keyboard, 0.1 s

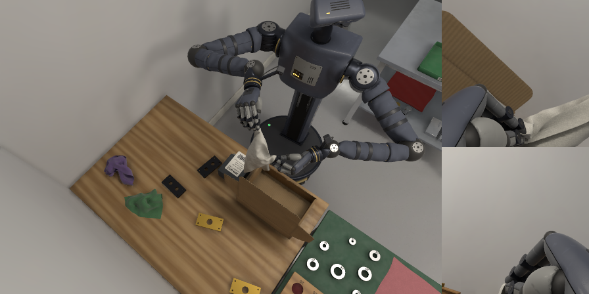R 80 860 502, 17 54 -82, -44 -71 -55, 0, tips 13 42 125, 18 50 125, 4 48 126, -13 47 121, -27 49 110. L 157 1048 465, -94 9 32, 32 0 95, 0, tips 13 -46 124, 24 -50 126, 4 -51 127, -12 -48 122, -28 -50 109. Base. Camera 1386, -4 89 44, 100 5 0

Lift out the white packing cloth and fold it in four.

L> d11 f4 s3 z20 thumb -1 16 2 index 1 -12 1 middle 0 -8 1 ring 0 -8 0 little 1 -9 0
